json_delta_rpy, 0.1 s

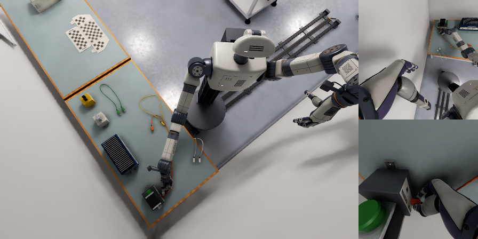R 797 -395 40, 100 -1 -9, -9 13 -99, 2, tips 13 35 125, 18 57 127, 7 45 63, -10 43 56, -22 42 51. L 387 153 721, -48 -8 -87, -87 16 46, 96, tips 15 12 123, 21 -106 124, 4 -106 125, -13 -107 122, -28 -104 102. Base. Camera 634 -363 1450, -24 4 -97, -2 100 5

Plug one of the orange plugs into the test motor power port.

{"right": {"grip": 0.00}}
